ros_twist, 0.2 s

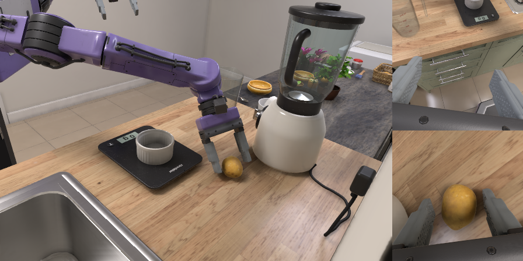R 753 -426 32, 36 -49 -79, -92 -32 -21, 67. L 428 46 270, 36 -67 -65, -92 -36 -13, 94. Camera 602 -951 429, 10 85 -51, 99 -6 9

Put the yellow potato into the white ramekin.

right_twist: {linear: {x: 0.001, y: -0.001, z: -0.003}, angular: {x: 0.00, y: 0.00, z: 0.00}}
right_gripper: {position: 0.067}
left_twist: {linear: {x: 0.000, y: 0.000, z: 0.000}, angular: {x: 0.00, y: 0.00, z: 0.00}}
left_gripper: {position: 0.094}
